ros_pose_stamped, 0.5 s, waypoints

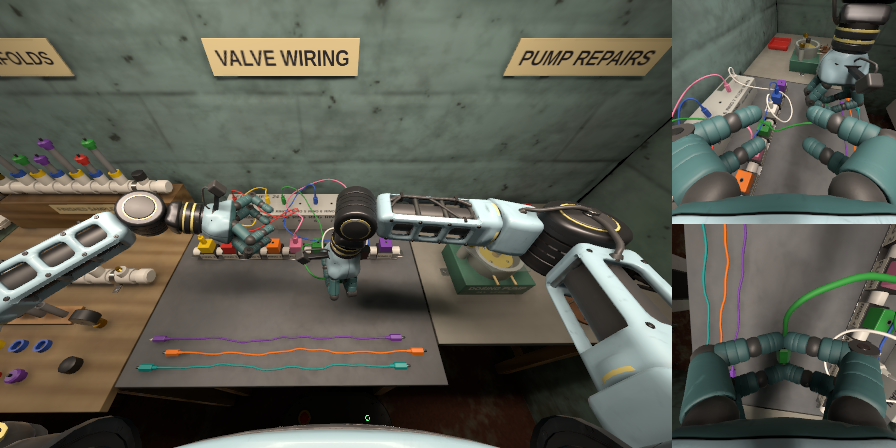R 371 4 115, -3 16 -99, 97 23 1, 0, tips 19 -7 107, 19 6 107, -19 4 108, -19 -4 107. L 448 134 222, 21 -90 -38, -97 -23 1, 39, tips 19 27 112, 19 -27 112, -19 -27 112, -19 27 112. Base. Head 0 49. Camera 131 1 589, 66 0 -75, 0 -100 0
right_pose: {position: {x: 0.3713, y: 0.0041, z: 0.1147}, orientation: {x: -0.620, y: -0.781, z: -0.054, w: 0.059}}
right_gripper: {position: 0.0000}
right_thumb: {thumb_x: 0.0185, thumb_y: -0.0065, thumb_z: 0.1070}
right_index: {index_x: 0.0186, index_y: 0.0065, index_z: 0.1069}
right_middle: {middle_x: -0.0186, middle_y: 0.0044, middle_z: 0.1076}
right_ring: {ring_x: -0.0186, ring_y: -0.0043, ring_z: 0.1072}
left_pose: {position: {x: 0.4484, y: 0.1339, z: 0.2223}, orientation: {x: 0.652, y: -0.513, z: 0.435, w: 0.350}}
left_gripper: {position: 0.0386}
left_thumb: {thumb_x: 0.0186, thumb_y: 0.0274, thumb_z: 0.1118}
left_index: {index_x: 0.0186, index_y: -0.0274, index_z: 0.1118}
left_middle: {middle_x: -0.0186, middle_y: -0.0274, middle_z: 0.1117}
left_ring: {ring_x: -0.0186, ring_y: 0.0273, ring_z: 0.1117}
base: {forward: 0.0000, left: 0.0000, turn_left: 0.000}
head: {pan: -0.001, tilt: 0.850}

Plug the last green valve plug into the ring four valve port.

right_pose: {position: {x: 0.4058, y: 0.0148, z: 0.1621}, orientation: {x: -0.603, y: -0.745, z: -0.184, w: 0.217}}
right_thumb: {thumb_x: 0.0185, thumb_y: 0.0084, thumb_z: 0.0921}
right_index: {index_x: 0.0186, index_y: -0.0145, index_z: 0.0830}
right_middle: {middle_x: -0.0186, middle_y: -0.0175, middle_z: 0.0816}
right_ring: {ring_x: -0.0186, ring_y: 0.0176, ring_z: 0.0823}
left_pose: {position: {x: 0.4535, y: 0.1222, z: 0.2375}, orientation: {x: 0.580, y: -0.462, z: 0.521, w: 0.422}}
left_gripper: {position: 0.0388}
left_thumb: {thumb_x: 0.0186, thumb_y: 0.0279, thumb_z: 0.1121}
left_index: {index_x: 0.0186, index_y: -0.0279, index_z: 0.1120}
left_middle: {middle_x: -0.0186, middle_y: -0.0273, middle_z: 0.1122}
left_ring: {ring_x: -0.0186, ring_y: 0.0272, ring_z: 0.1122}
base: {forward: 0.0000, left: 0.0002, turn_left: 0.000}
